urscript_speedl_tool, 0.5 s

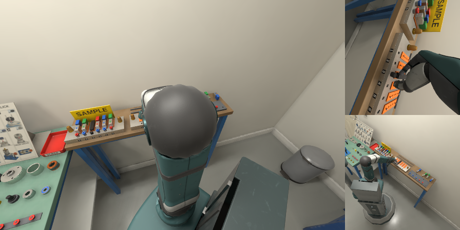R -115 537 535, 38 73 57, -91 18 37, 10, tips 15 29 124, 15 65 126, 6 44 74. Base. Head -53 44. Camera 600, 0 69 72, 100 0 0

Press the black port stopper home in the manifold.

speedl(in_tool([0.022, 0.007, 0.025, -0.01, -0.06, -0.07]), a=5)
rq_move(252)
set_thumb([0.000, 0.009, 0.000])
set_index([0.002, -0.013, -0.001])
set_middle([0.000, 0.000, 0.000])
set_base([0.000, 0.000, 0.000])
set_head([0.00, 0.00])
